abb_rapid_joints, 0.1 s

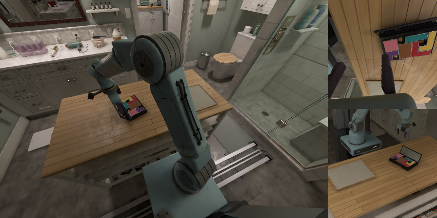R joints -18 25 16 96 -27 70 93, 498 242 190, 0 0 -100, 97 23 0, 72. Torso joints 511. Camera 11 155 634, 60 -24 -77, -38 -93 0
MoveAbsJ [-17.5,25.2,15.8,96.3,-27.2,70.2,93.4], vmax, fine, tool0;
g_MoveTo 71.7;
Set_torso [510.6];

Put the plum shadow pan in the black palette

Stop;
